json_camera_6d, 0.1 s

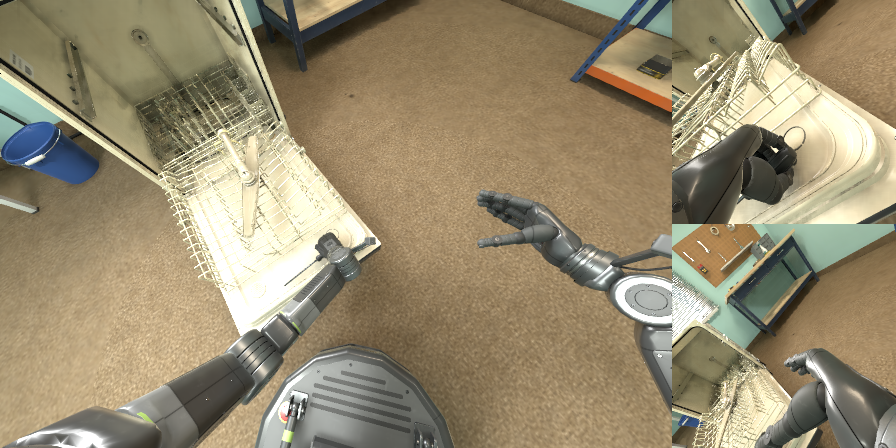R 293 -12 439, -90 -12 42, 33 -81 49, 96, tips 15 -12 123, 21 106 124, 4 106 125, -13 107 122, -28 104 102. L -7 91 822, 7 36 93, 56 76 -33, 0, tips 18 -42 120, 29 -55 124, 4 -54 122, -12 -61 121, -29 -62 109. Camera 800, -11 -41 -91
{"right": {"position": [0.293, -0.012, 0.439], "rotation": [-0.282, -0.579, -0.765, 0.332, -0.807, 0.488], "gripper": 0.096, "thumb": [0.015, -0.012, 0.123], "index": [0.021, 0.106, 0.124], "middle": [0.004, 0.106, 0.125], "ring": [-0.013, 0.107, 0.122], "little": [-0.028, 0.104, 0.102]}, "left": {"position": [-0.007, 0.091, 0.822], "rotation": [0.826, -0.544, 0.149, 0.560, 0.758, -0.333], "gripper": 0.000, "thumb": [0.018, -0.042, 0.120], "index": [0.029, -0.055, 0.124], "middle": [0.004, -0.054, 0.122], "ring": [-0.012, -0.061, 0.121], "little": [-0.029, -0.062, 0.109]}}

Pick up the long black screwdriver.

{"right": {"position": [0.293, -0.012, 0.439], "rotation": [-0.282, -0.579, -0.765, 0.332, -0.807, 0.489], "gripper": 0.096, "thumb": [0.015, -0.012, 0.123], "index": [0.021, 0.106, 0.124], "middle": [0.004, 0.106, 0.125], "ring": [-0.013, 0.107, 0.122], "little": [-0.028, 0.104, 0.102]}, "left": {"position": [-0.007, 0.091, 0.822], "rotation": [0.825, -0.545, 0.149, 0.560, 0.758, -0.334], "gripper": 0.000, "thumb": [0.017, -0.053, 0.108], "index": [0.022, -0.043, 0.118], "middle": [0.005, -0.042, 0.115], "ring": [-0.012, -0.050, 0.117], "little": [-0.029, -0.061, 0.109]}}
